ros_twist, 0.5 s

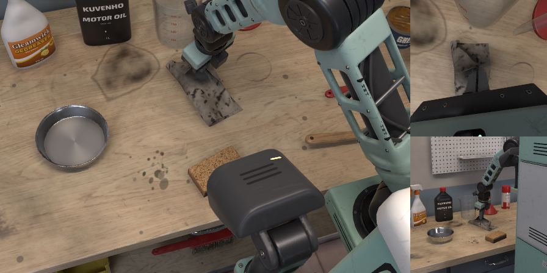R 701 81 46, 26 -3 -97, 42 -90 14, 2. Camera 33 357 952, 46 -21 -86, -30 -95 7

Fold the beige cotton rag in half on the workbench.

twist: {linear: {x: 0.004, y: -0.017, z: -0.034}, angular: {x: 0.34, y: 0.07, z: -0.13}}
gripper: {position: 0.000}
